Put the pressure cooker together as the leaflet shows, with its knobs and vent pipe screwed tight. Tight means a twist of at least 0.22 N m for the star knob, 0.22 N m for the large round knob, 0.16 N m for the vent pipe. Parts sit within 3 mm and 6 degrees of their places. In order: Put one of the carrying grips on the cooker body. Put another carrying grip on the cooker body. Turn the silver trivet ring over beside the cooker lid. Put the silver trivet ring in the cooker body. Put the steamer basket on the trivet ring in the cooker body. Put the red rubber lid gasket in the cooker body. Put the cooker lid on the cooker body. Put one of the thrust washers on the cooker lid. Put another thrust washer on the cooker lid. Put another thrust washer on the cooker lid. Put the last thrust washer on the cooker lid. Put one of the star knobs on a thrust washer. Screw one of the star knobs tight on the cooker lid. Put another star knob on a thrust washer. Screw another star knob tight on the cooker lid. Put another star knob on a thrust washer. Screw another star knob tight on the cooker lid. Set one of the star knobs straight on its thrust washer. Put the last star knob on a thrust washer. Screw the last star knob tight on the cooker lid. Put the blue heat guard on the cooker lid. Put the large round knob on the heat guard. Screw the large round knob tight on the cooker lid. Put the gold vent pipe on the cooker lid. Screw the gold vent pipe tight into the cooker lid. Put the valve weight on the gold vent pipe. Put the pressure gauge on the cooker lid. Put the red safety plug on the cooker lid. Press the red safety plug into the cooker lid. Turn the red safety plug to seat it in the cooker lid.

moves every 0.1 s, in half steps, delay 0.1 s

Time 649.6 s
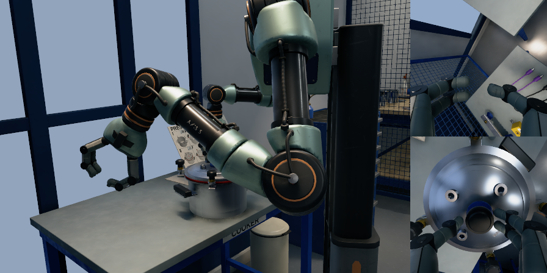C512 R506590578501600501597499474050t500466646i512533647m488533646e584535596 L444562433443581512579559484025t500522630i512480631m488480630e536552388

hold
hold
Rt500505500i500495500m500495500
R502498498500502500500
R502498500500506500500t500505500i500495500m500495500
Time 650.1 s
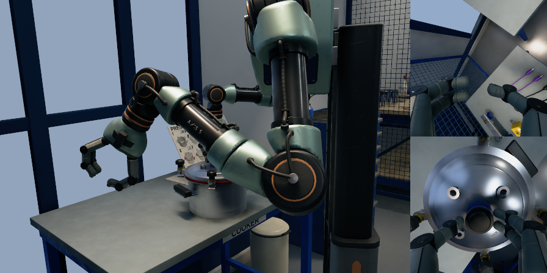C512 R506590578501600501598499478046t500468646i512531647m488531646e584535596 L444562433443581512579559484025t500522630i512480631m488480630e536552388

R502498500500514502500t500505500i500495500m500495500
R502500500500552502500t500501500i500495500m500499500
R502500500500594500500t500503499i500498499m500498499
R502500500500614500500t500508498i500495499m500494499
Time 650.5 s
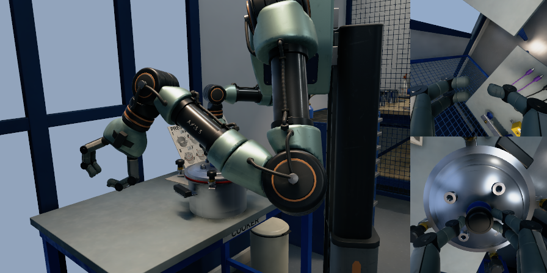C512 R506590579501600501589500454040t500471646i512527647m488529647e584534597 L444562433443581512579559484025t500522630i512480631m488480630e536552388

R502498500500620500500t500512497i500493498m500491498
R502498500500620500500t500512497i500492498m500490498
R502498498500618500500t500513496i500491497m500489497
R502498498500620500500t500512496
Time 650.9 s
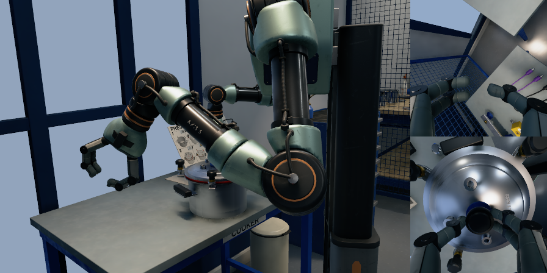C512 R506591580502600500523500403038t500473645i512527646m488528646e584534597 L444562433443581512579559484025t500522630i512480631m488480630e536552388

R502498498500622500500i500491498
R502496498500620500500m500490498
R502496498500618500500
R502498498500620500500
